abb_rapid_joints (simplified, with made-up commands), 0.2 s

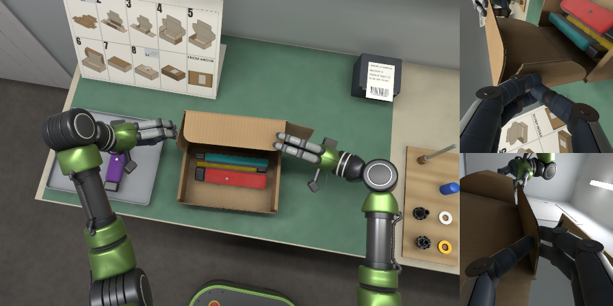R joints -5 22 72 66 -71 -97, 640 53 994, 8 96 28, -33 -24 91, 0, tips 0 -9 144, 12 8 146, -12 5 146. L joints 27 25 89 27 -112 -80, 622 308 963, 41 -81 -43, -20 38 -90, 0, tips 0 2 144, 12 -2 146, -12 -4 145. Torso joints 604. Base. Camera 391 128 1760, 25 4 -97, 19 -98 1
T_ROB_R: MoveAbsJ [-4.7,21.7,72.1,65.6,-71.3,-96.6], v10, fine, tool0;
T_ROB_R: g_MoveTo 0.0;
T_ROB_R: Set_thumb [0.0,-9.3,144.2];
T_ROB_R: Set_index [11.5,7.5,145.7];
T_ROB_R: Set_middle [-11.5,5.0,145.9];
T_ROB_L: MoveAbsJ [27.5,24.8,88.8,26.8,-111.7,-79.9], v10, fine, tool0;
T_ROB_L: g_MoveTo 0.0;
T_ROB_L: Set_thumb [0.0,1.6,143.7];
T_ROB_L: Set_index [11.5,-2.5,145.7];
T_ROB_L: Set_middle [-11.5,-4.1,144.9];
Set_torso [604.3];
Set_base [0.0,0.0,0.0];

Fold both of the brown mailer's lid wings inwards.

T_ROB_R: MoveAbsJ [-4.8,21.8,71.9,65.6,-71.1,-96.4], v10, fine, tool0;
T_ROB_R: g_MoveTo 0.1;
T_ROB_R: Set_thumb [0.0,-2.5,141.6];
T_ROB_R: Set_index [11.5,-6.3,139.4];
T_ROB_R: Set_middle [-11.5,-0.9,143.2];
T_ROB_L: MoveAbsJ [26.4,24.0,89.9,26.9,-111.6,-78.8], v50, fine, tool0;
T_ROB_L: Set_thumb [0.0,-10.4,137.1];
T_ROB_L: Set_index [11.5,8.6,140.5];
T_ROB_L: Set_middle [-11.5,4.0,140.8];
